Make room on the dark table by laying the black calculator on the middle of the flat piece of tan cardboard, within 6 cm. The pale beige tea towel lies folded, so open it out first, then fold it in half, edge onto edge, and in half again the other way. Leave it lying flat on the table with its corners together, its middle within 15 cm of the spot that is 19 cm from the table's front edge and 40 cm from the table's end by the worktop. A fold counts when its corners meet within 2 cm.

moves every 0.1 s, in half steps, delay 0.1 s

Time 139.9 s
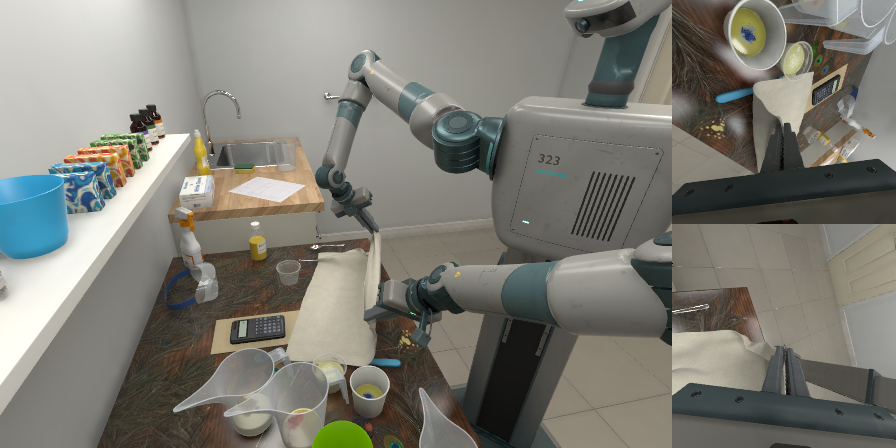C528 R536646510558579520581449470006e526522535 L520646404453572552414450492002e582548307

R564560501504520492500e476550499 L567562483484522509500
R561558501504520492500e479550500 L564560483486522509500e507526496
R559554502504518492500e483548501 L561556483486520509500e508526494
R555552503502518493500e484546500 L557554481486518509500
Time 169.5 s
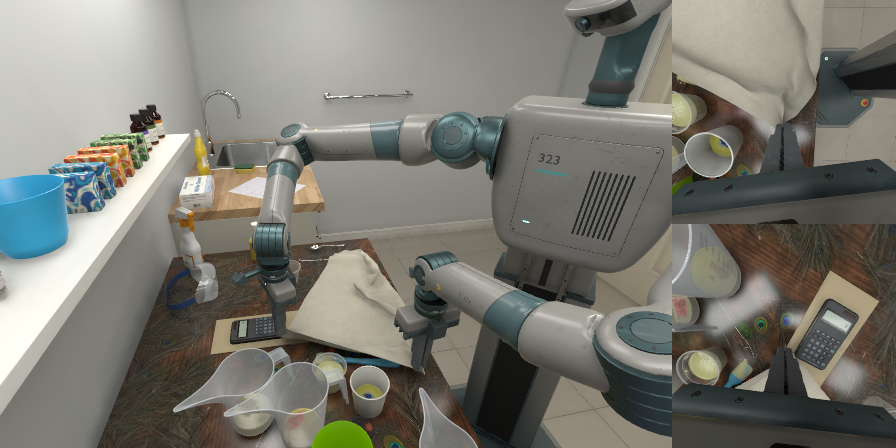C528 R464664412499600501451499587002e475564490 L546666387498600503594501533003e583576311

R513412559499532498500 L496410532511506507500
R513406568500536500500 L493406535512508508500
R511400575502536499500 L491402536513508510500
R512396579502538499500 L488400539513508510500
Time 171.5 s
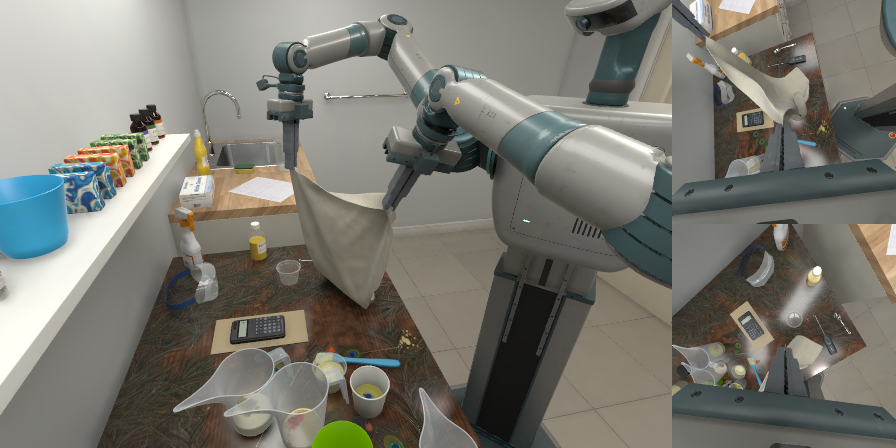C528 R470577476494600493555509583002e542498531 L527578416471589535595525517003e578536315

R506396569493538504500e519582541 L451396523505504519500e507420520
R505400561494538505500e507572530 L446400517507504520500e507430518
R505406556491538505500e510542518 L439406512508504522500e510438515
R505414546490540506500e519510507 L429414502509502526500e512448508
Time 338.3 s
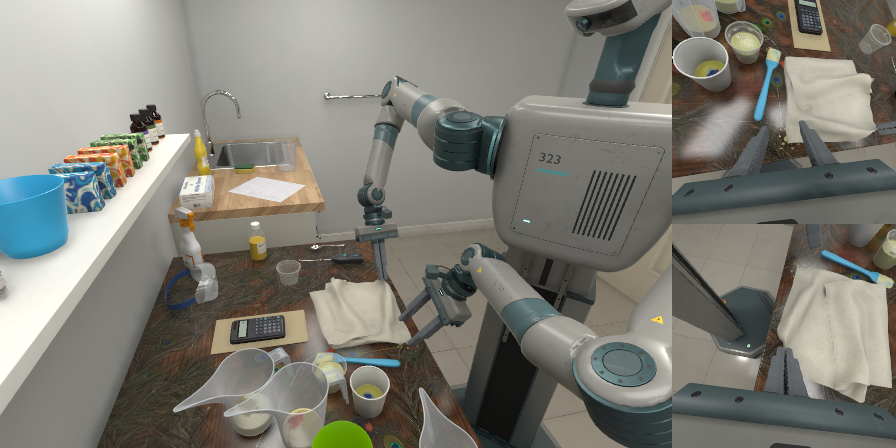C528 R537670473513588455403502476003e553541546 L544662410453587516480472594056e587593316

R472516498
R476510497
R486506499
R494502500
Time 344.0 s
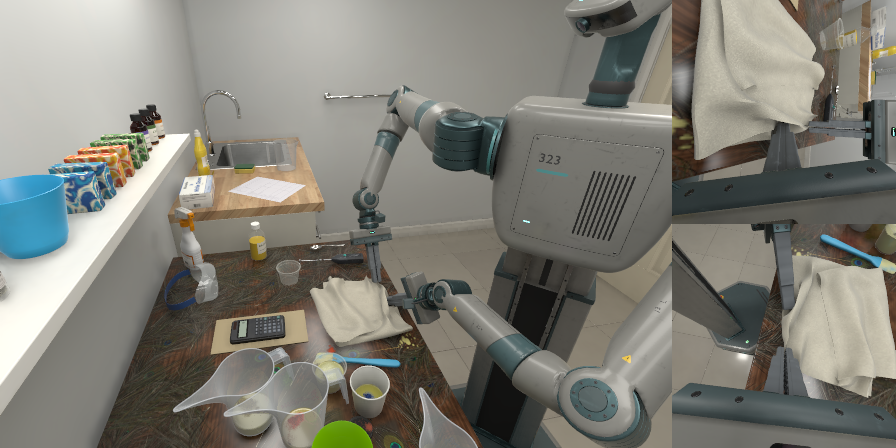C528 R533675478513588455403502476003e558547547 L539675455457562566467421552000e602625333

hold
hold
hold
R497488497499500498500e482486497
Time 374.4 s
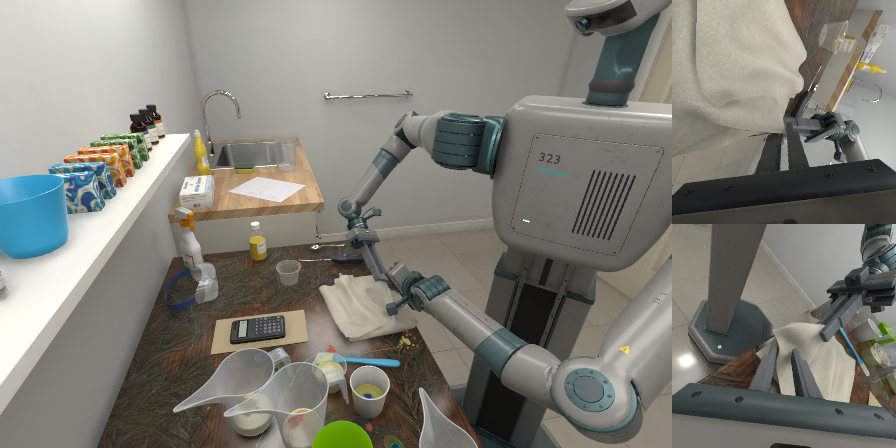C528 R537671477536560428439457433026e566568546 L536661462472547584440424523011e596619332

R504500502501500502490
R504500502501500502490
R504500502500500500492
R504500502498500501495
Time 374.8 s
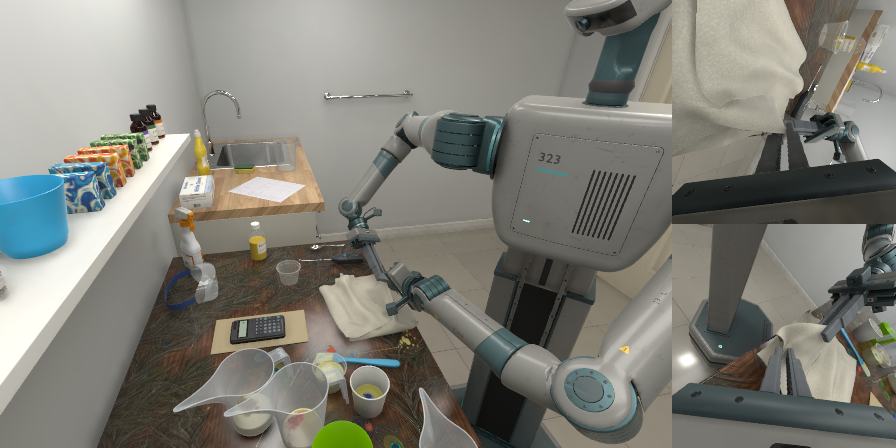C528 R537672477535561429440457433007e567568546 L536661462472547584440424523011e596619332

R504500502e494500500
Re493494501
hold
hold
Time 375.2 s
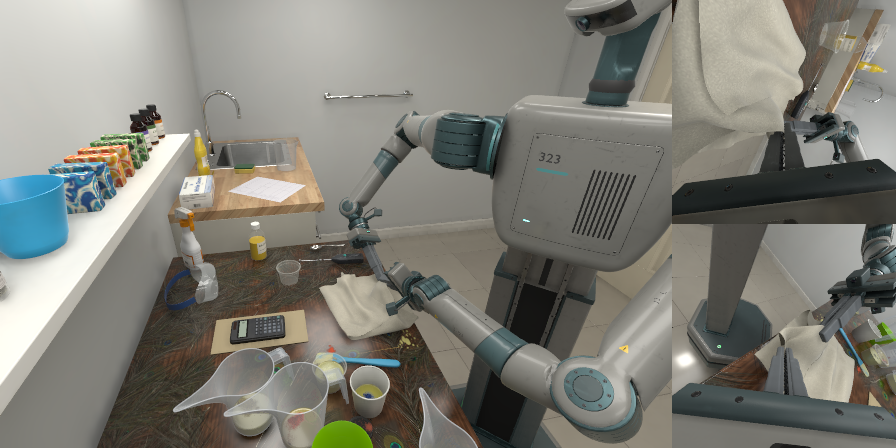C528 R538672477535560428440456434003e567567546 L536661463472547584440424523003e596619332

hold
hold
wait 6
L500496497500500500510
hold
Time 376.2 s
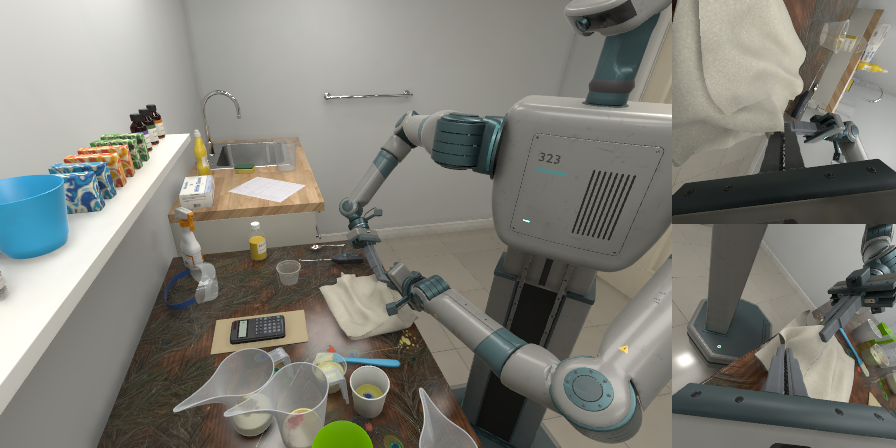C528 R538672477535560428440456434003e566567546 L536661463472547584440424523003e596619332

hold
hold
hold
hold
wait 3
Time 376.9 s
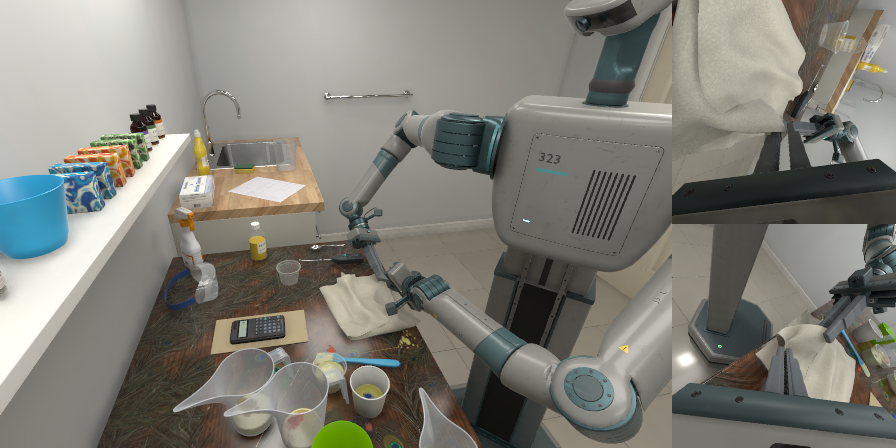C528 R538672478535560428440456433003e566567546 L536661462473547584439424523013e596618332

L503498500
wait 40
L503498500501500502513
hold
hold
hold
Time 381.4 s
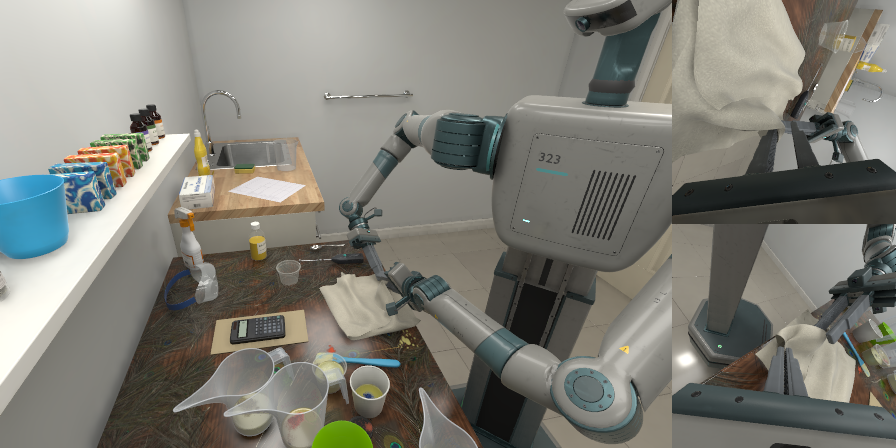C528 R538672478535560428440456433003e566567546 L536660462472547584440423523026e596619332

R503496500 L504494492
R500490500 L509482474
R498482501 L514470457e506480458
R497478500 L517466449499498498500e510478450
R497478500 L516466450498494494503e514484457
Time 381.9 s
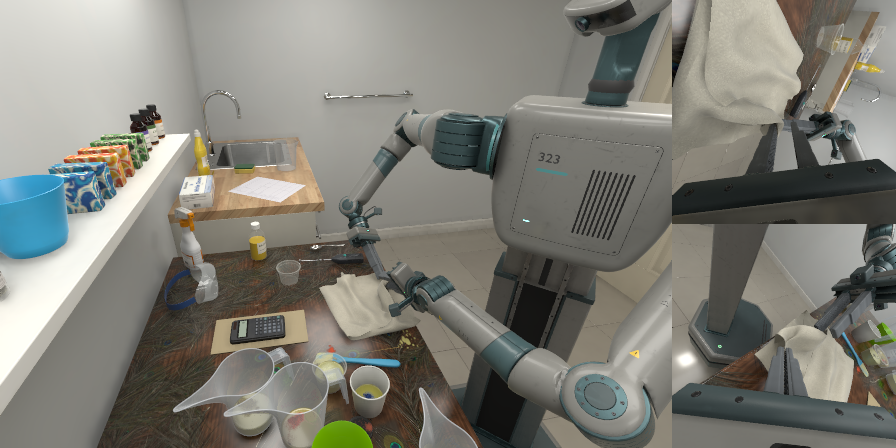C528 R538671478535560428440456433003e566566546 L537658459472547584440423523026e597618328

R497478503 L511468454497486484500e522502471
R497478503 L508470459497478474504
R497478503 L505474462497474469500
R498482501 L503476463496472467503
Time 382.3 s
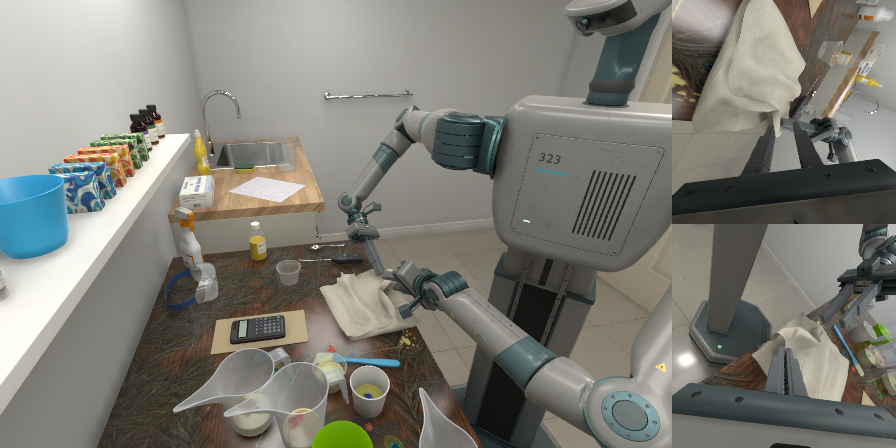C528 R537667478535560428440456433003e566563547 L539652450470551580430431518033e601617322

R498488501 L502478462496470467500
L503476463496470467504
L503476463496470467500
R503498500 L503480469494474471500
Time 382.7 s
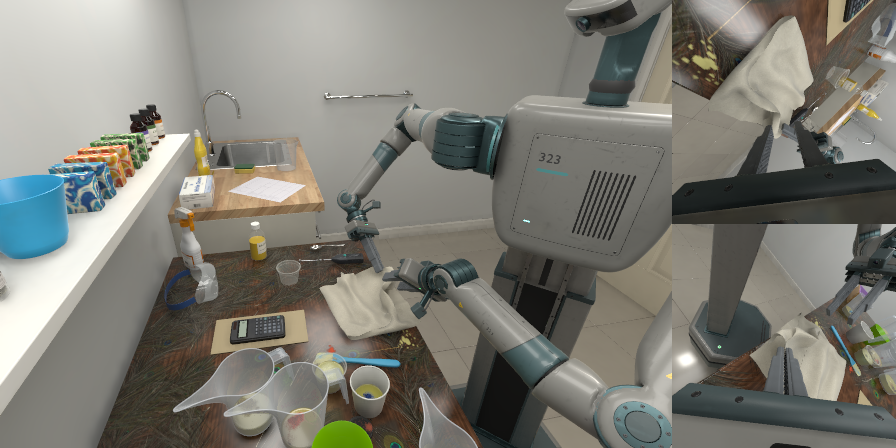C528 R536665478535560428440456433003e566562547 L539649444468559574417445508040e604620321

L503488479497482481500
hold
L503498497
hold
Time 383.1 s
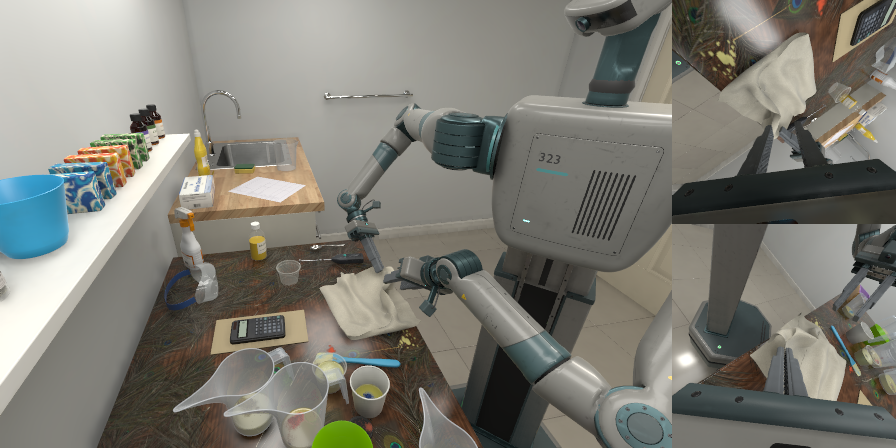C528 R536665478535560428440456433003e567562547 L539646440467564569410456498040e604620322

hold
R498484504
R494468508
R489460512
R485464513 L503498500
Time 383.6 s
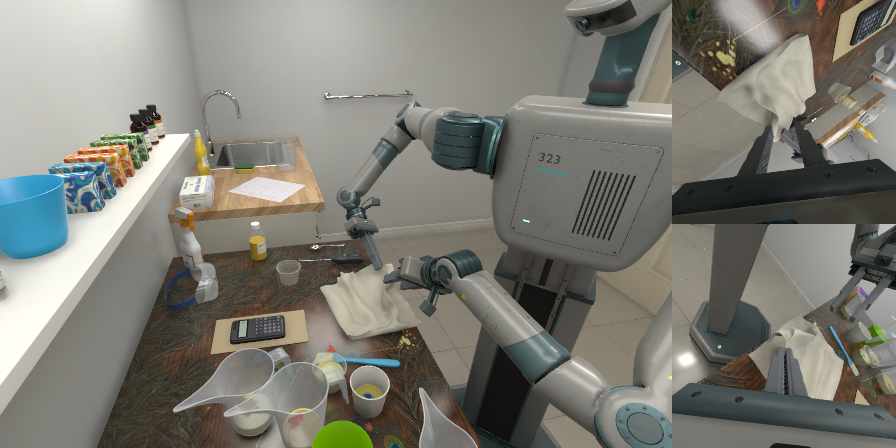C528 R535662479535560428440456433003e567560547 L539646440467564569410456498040e604620322

R480472517
R474480519
R471486522
R474488519
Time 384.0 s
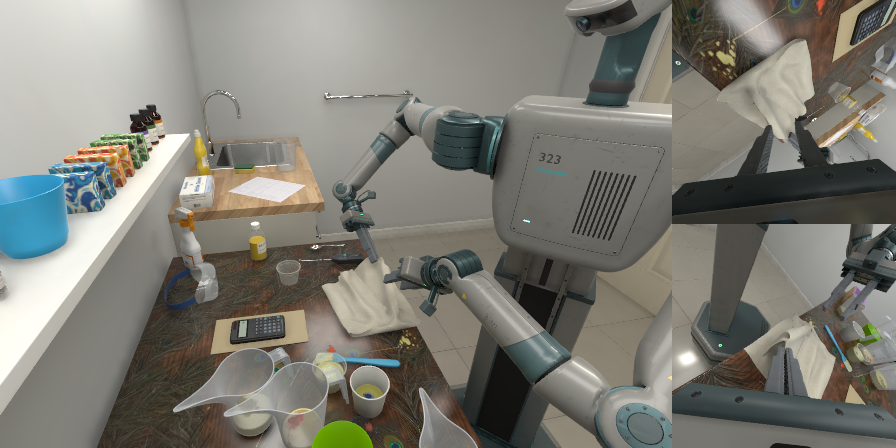C528 R531657482535560428440456433003e566557547 L539646440467564569410456498040e604620322

R482492513
hold
hold
hold
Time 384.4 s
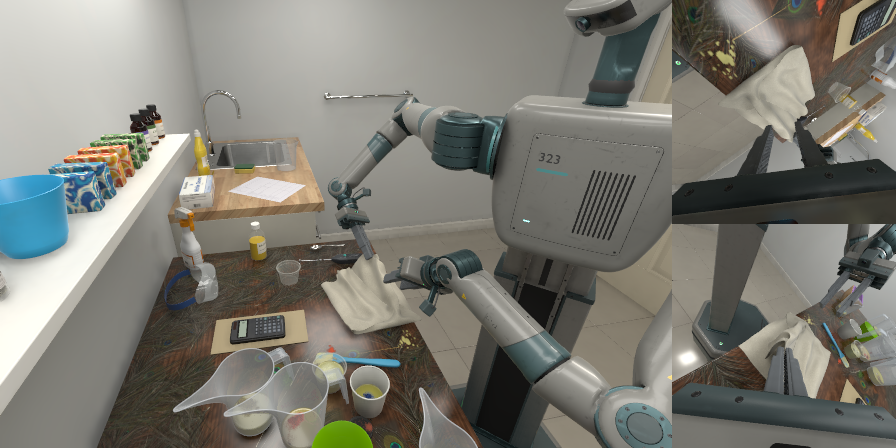C528 R528656484535560428440456433003e564557547 L539646440467564569410456498040e604620322

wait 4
L516504494493510511500
L531512490488520520503
L542518485484528527500e500474466
R503498500 L544518484483530530500
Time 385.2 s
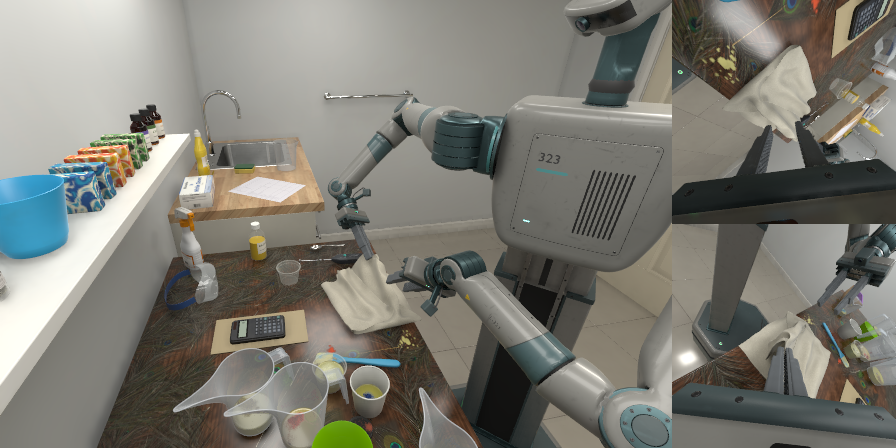C528 R528656484535560428440456433003e564557547 L542648439467565569414450506043e605619320

L545516485483532530500
L545518485483530530500
L542520485483530530500
L542522485483530530500
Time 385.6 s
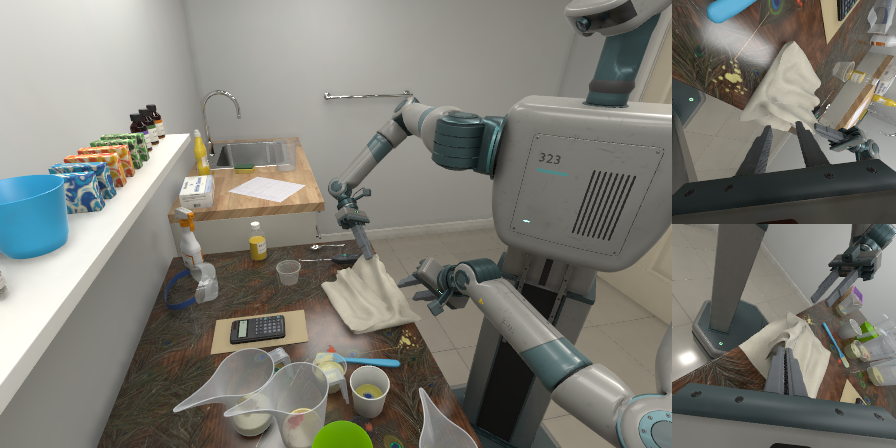C528 R528656484535560428440456433003e564557547 L549651436468566568427437526043e605615314

L541528486483530530503
L540534485483530530500
L535540486485530529500
L534546487485530529500e503484482
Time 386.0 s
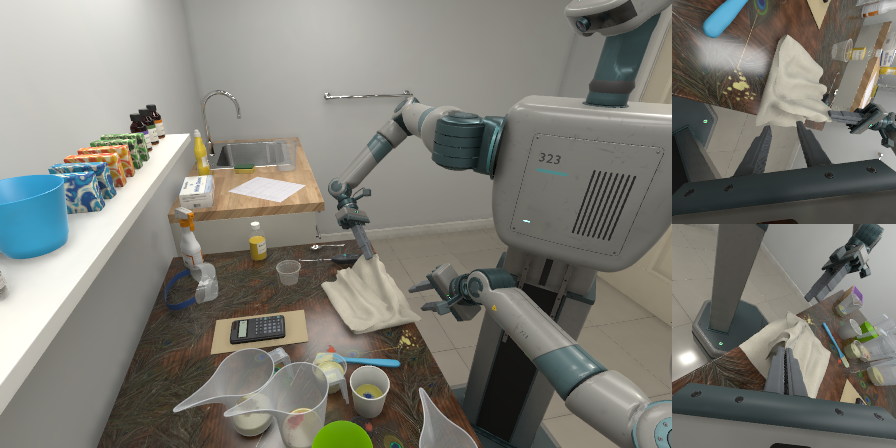C528 R528656484535560428440456433003e564557547 L556656434468567567446429545046e608613310

L531552487485530529500
L529552488486530527500
L522536492491520521500
hold
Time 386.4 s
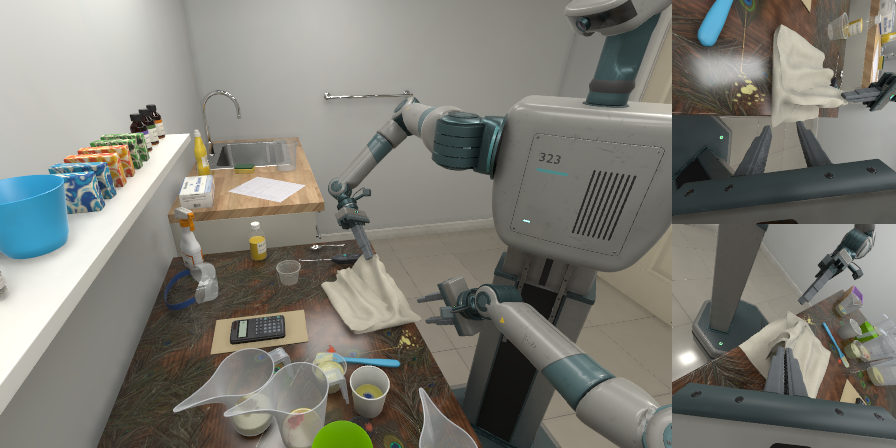C528 R528656484535560428440456433003e564557547 L561665432468567567468426559046e609611307

hold
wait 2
L500498500
hold
L500498500
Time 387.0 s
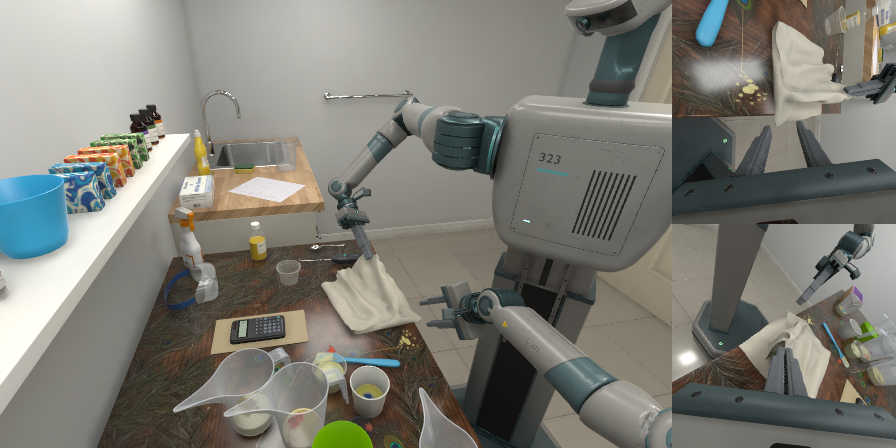C528 R528656484535560428440456433003e564557547 L562666432468567567471426560046e610612306

L500498500
hold
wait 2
L498510510
L493520519
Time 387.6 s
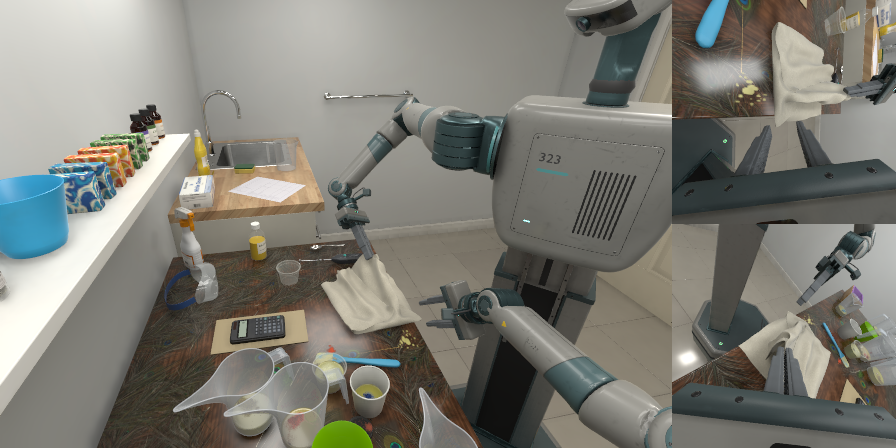C528 R528656484535560428440456433003e564557547 L562666432468567567471426560046e610611306

L492530528
L490530529
L492532528e485516531
L492530528e485514531
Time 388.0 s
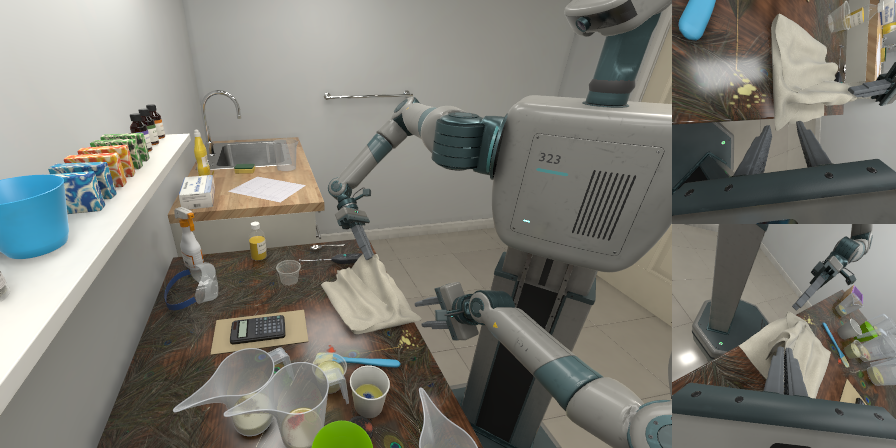C528 R528656484535560428440456433003e564557547 L560671436468567567471426560046e609615310

L491532526e487516532
L489528525e492520531
L494520518e494514524
L499508508500500500490e496506514
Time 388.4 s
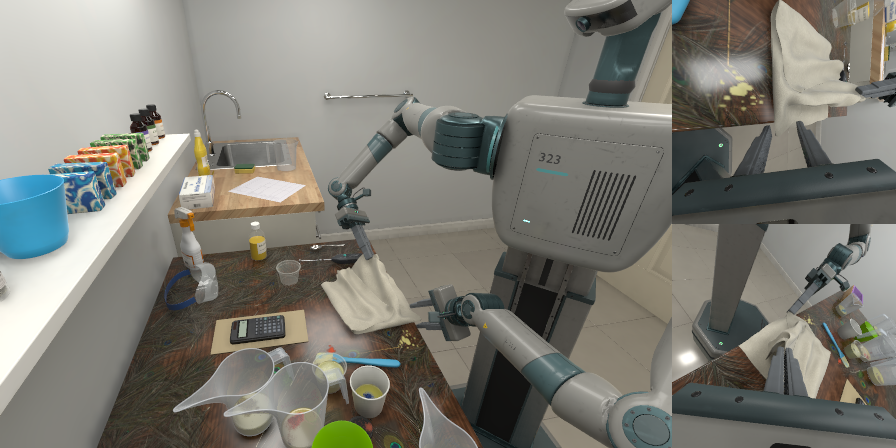C528 R528656484535560428440456433003e564557547 L558677441468567567471426560046e607618315

Le498500504
L503498497498500501492
L502496496
L502496499500500500490
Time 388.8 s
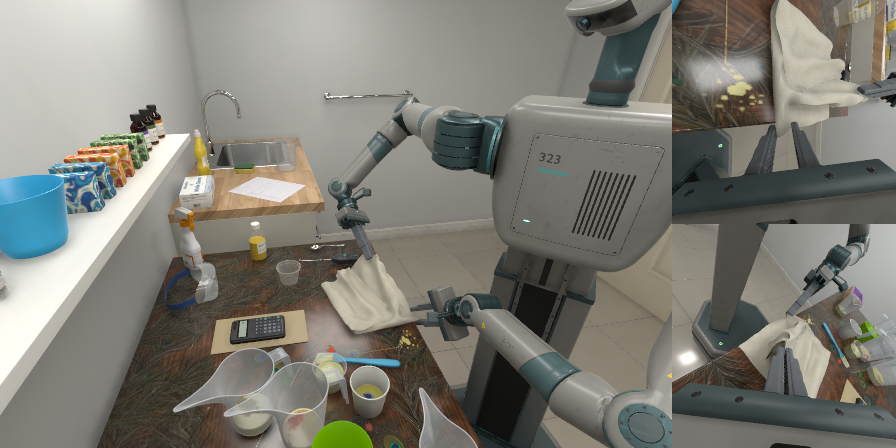C528 R528656484535560428440456433003e564557547 L558677441468567567471426561028e606618317

L502496499
L502496499500500500492
hold
L503494497500500500495
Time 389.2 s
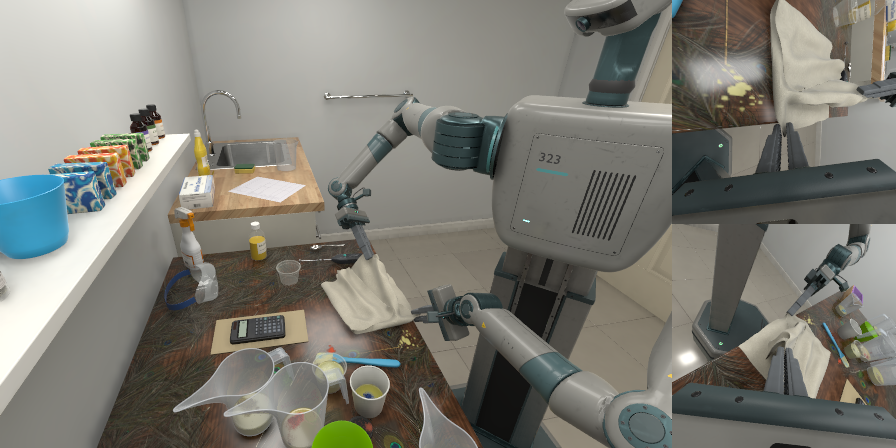C528 R528656484535560428440456433003e564557547 L558677441468567567471426561010e606618317

L503496497500500500495
L503496497
hold
hold
hold
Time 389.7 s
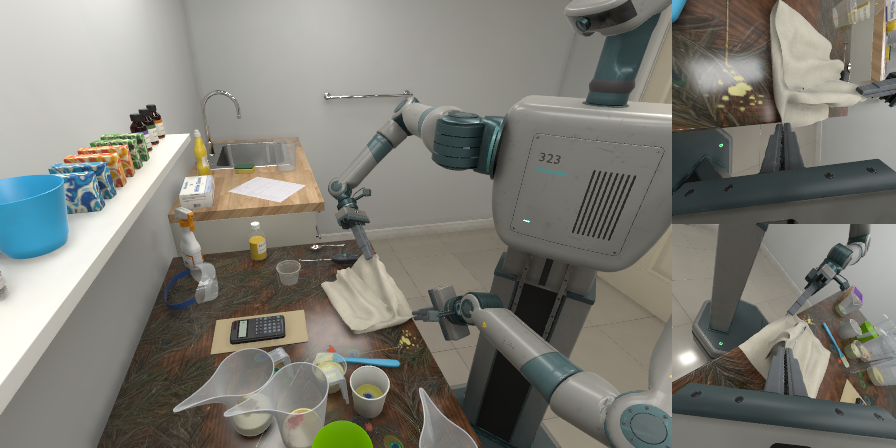C528 R528656484535560428440456433003e564557547 L558676441468567567471426561003e606618316

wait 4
R496496498 L504494499
R490494498 L504488499
R486492496 L503482497
R483492496 L500482497
R485492494 L500482497
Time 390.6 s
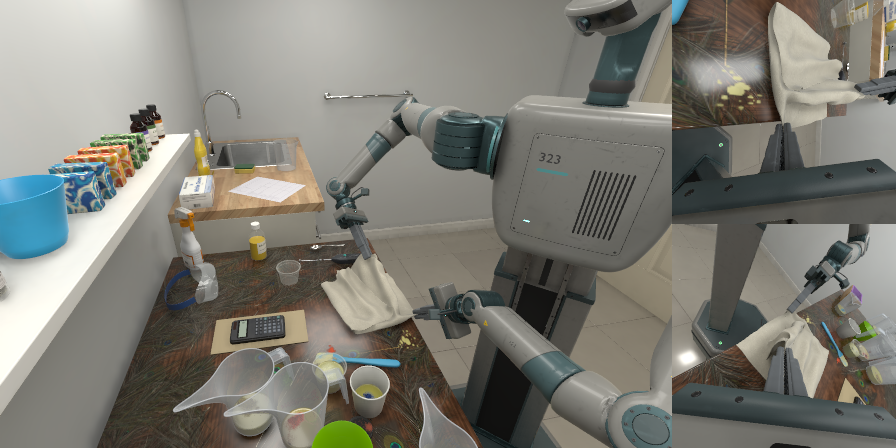C528 R527656484535560428440456433003e563557547 L558675440468567567471426561003e606617316

R485490494 L502482499
R486490496 L503482497
R486490496e477496498 L503482497
R486492496 L503482497
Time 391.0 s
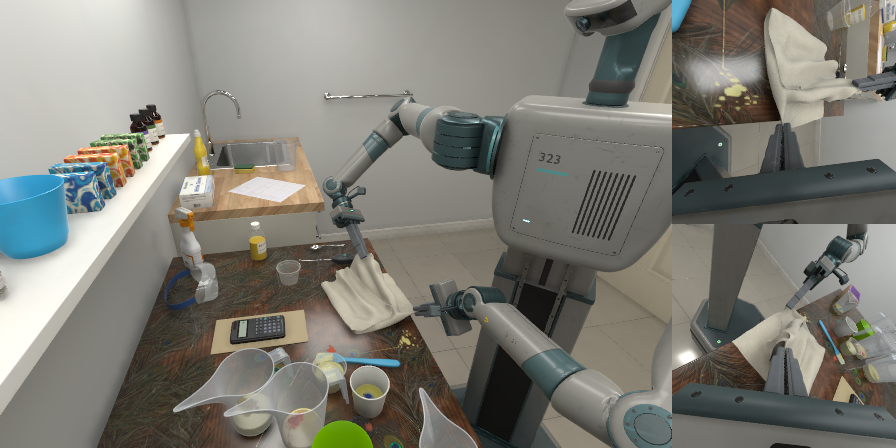C528 R523654483535560428440456433003e561556547 L558672440468567567471426561003e606616315

R486492496 L502482499
R490494498
hold
hold
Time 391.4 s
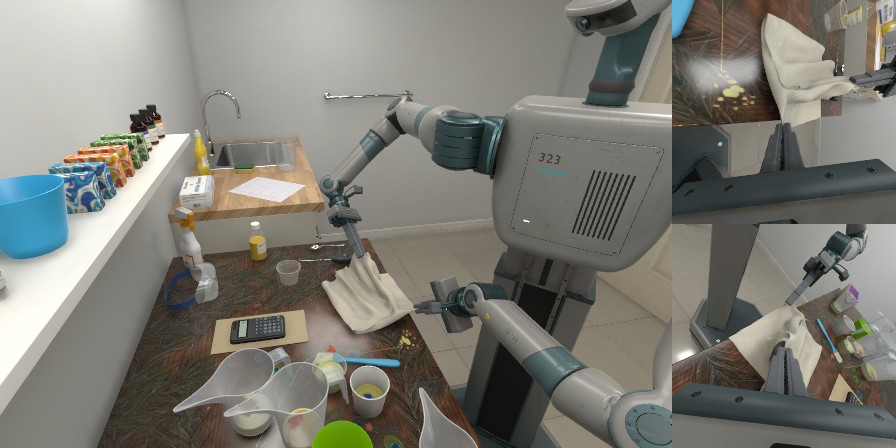C528 R521653483535560428440456433003e558555547 L558669440468567567471426561003e605615314

hold
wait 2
R506500500502488506500
R507502502506476513500
R507504502507468518500
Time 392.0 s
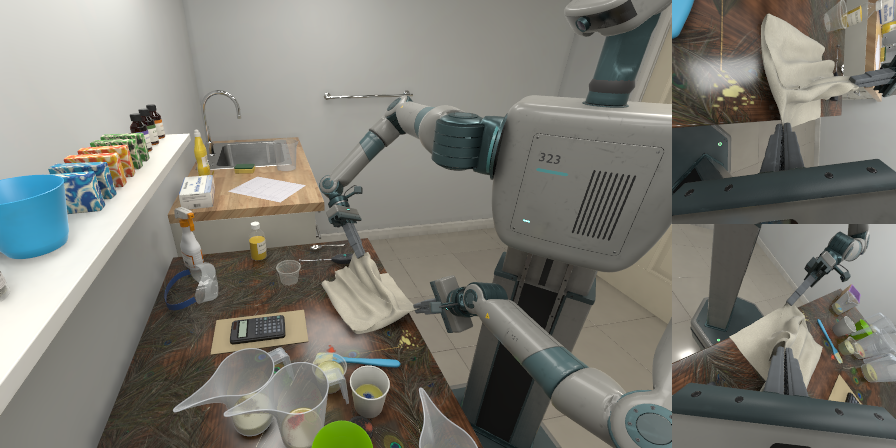C528 R521654483537561430443455431003e558555547 L558669440468567567471426561003e605615314

R507506502507466520500
R507506502507464520500
R508504504507464520500
R508504504507464520500
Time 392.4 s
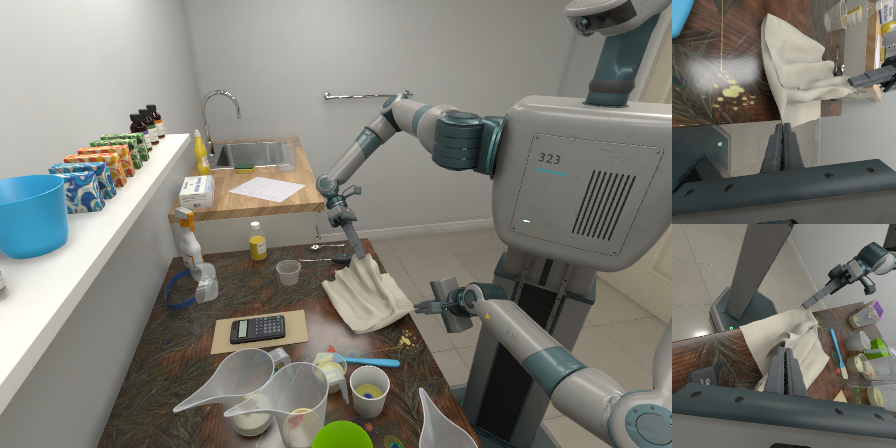C528 R522655483542569441464453419003e554553547 L558669440468567567471426561003e605615314

R508504504507466520500
R507506505507466520500
R505504503505468519500
R504502502504476515500
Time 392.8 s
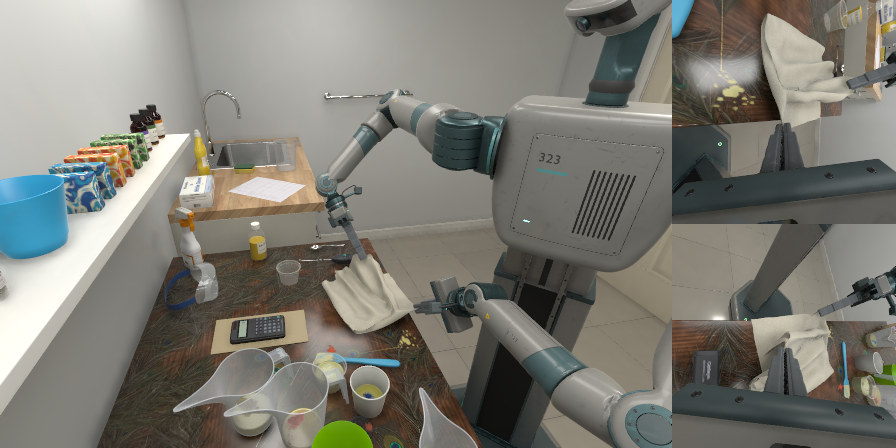C528 R523656484545576453487454412003e551550546 L558669440468567567471426561003e605615314

R503500500
hold
hold
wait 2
R503498500499502498500
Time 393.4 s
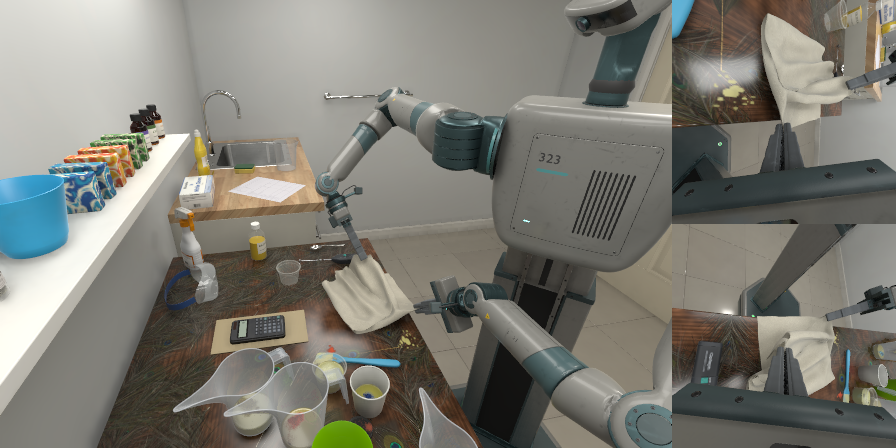C528 R523656484544579458497454411003e550549546 L558669440468567567471426561003e605615314

R507498502502514493500
R511498501504526486500 L503500500
R514498501507536481500 L503502500
R514498501506538479500
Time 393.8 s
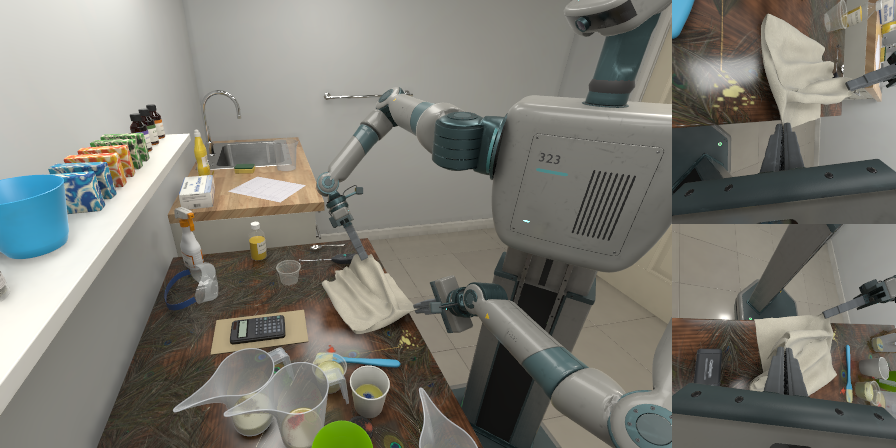C528 R524656484544577455486456411003e550549546 L558669440468567567471426561003e605615314

R513498502508540478500 L503502500
R514498501508540478500 L503502500
R514498501508540478500 L503504500
R514500501506538479500
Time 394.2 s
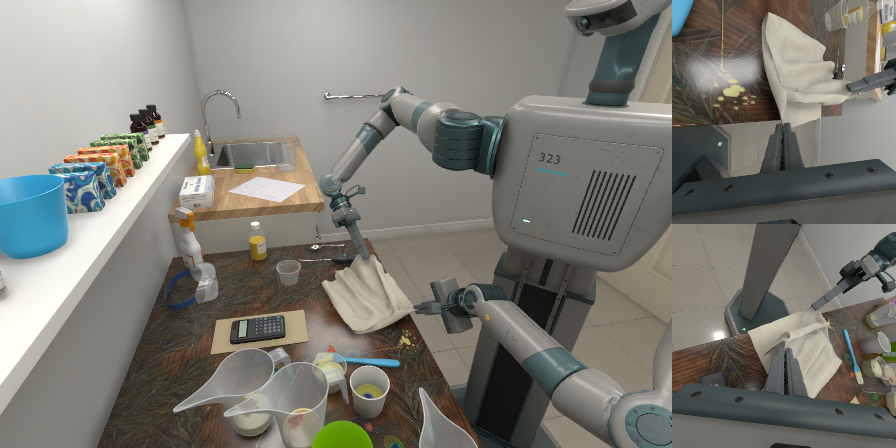C528 R526656484543574447460464416003e553548546 L558670440468567567471426561003e605615314

R517502504506538479500 L501504502
R519504505508538478500 L501504502
R523508509508538475500 L501506502
R526510509507536474500e508500501 L503506500
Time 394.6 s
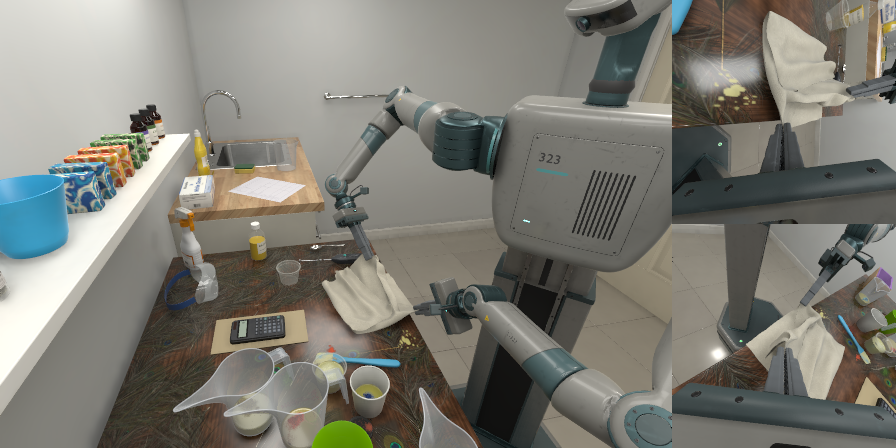C528 R528657485539571441437474427003e556548547 L558671440468567567471426561003e606616315

R530512511505536475500 L503508500
R532514513507536474500 L503510500
R533514511507536474500 L503510500
R532514513505534475500 L503510500
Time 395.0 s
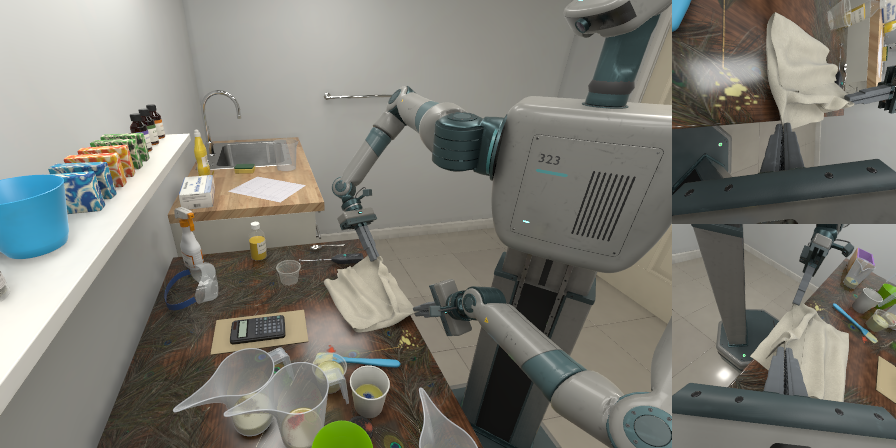C528 R533659487536567435419488442003e559548547 L558672440468567567471426561003e606617315

R523510509503524482500
hold
hold
hold
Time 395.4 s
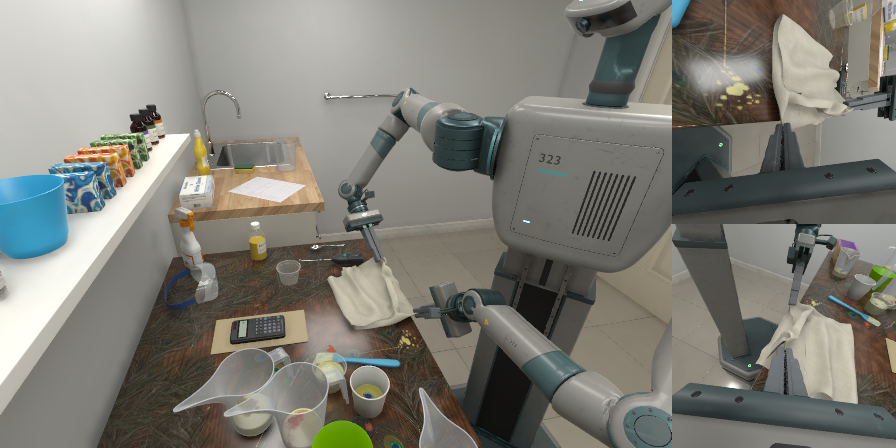C528 R537661488534564431412497454003e563549547 L558674440468567567471426561003e606618315

hold
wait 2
R503500500501498502500
R510512502499488508500
R518524506499478514500
